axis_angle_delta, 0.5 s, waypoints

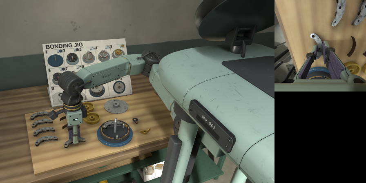R 489 346 40, 0 -1 -100, 100 0 0, 16. Base. Camera -271 462 726, 77 -37 -52, -39 -92 8

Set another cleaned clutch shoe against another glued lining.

position: -0.1 -0.7 2.8; rotation: 0.00 0.00 1.00 5.3; gripper: 0.0
base: 0.0 0.0 0.0
